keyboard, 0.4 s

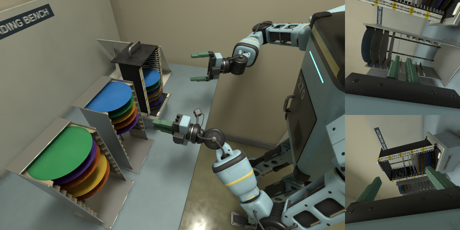R 77 434 695, -100 0 -6, 0 100 0, 110. L -79 479 403, -95 0 32, 0 100 -1, 16. Base. Camera 694, -3 73 68, 100 4 0

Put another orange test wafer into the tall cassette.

L> a28 f11 s85
